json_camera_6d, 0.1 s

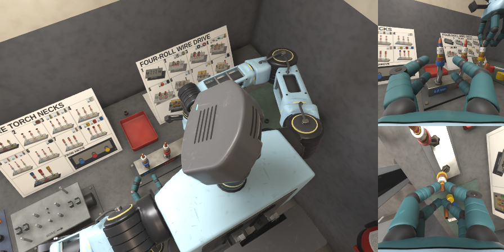R 12 27 1027, 2 50 87, -10 -86 50, 3, tips 18 -7 131, 19 13 131, -19 6 130, -19 -4 130. L -152 192 1001, -11 -95 30, 99 -11 4, 42, tips 19 29 131, 19 -30 132, -19 -29 131, -19 29 131. Base. Camera 1079, -2 -50 -86
{"right": {"position": [0.012, 0.027, 1.027], "rotation": [-0.995, 0.096, -0.034, -0.100, -0.860, 0.500], "gripper": 0.003, "thumb": [0.018, -0.007, 0.131], "index": [0.019, 0.013, 0.131], "middle": [-0.019, 0.006, 0.130], "ring": [-0.019, -0.004, 0.130]}, "left": {"position": [-0.152, 0.192, 1.001], "rotation": [0.003, -0.302, -0.953, 0.994, -0.107, 0.037], "gripper": 0.042, "thumb": [0.019, 0.029, 0.131], "index": [0.019, -0.030, 0.132], "middle": [-0.019, -0.029, 0.131], "ring": [-0.019, 0.029, 0.131]}, "base": [0.000, 0.000, 0.000]}

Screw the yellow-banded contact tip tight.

{"right": {"position": [0.010, 0.032, 1.023], "rotation": [-0.977, -0.174, 0.123, 0.212, -0.848, 0.486], "gripper": 0.000, "thumb": [0.018, 0.007, 0.124], "index": [0.019, -0.008, 0.120], "middle": [-0.019, -0.012, 0.120], "ring": [-0.019, 0.014, 0.119]}, "left": {"position": [-0.152, 0.192, 1.001], "rotation": [0.003, -0.302, -0.953, 0.994, -0.107, 0.037], "gripper": 0.042, "thumb": [0.019, 0.029, 0.131], "index": [0.019, -0.029, 0.131], "middle": [-0.019, -0.028, 0.131], "ring": [-0.019, 0.029, 0.131]}, "base": [0.000, 0.000, 0.000]}
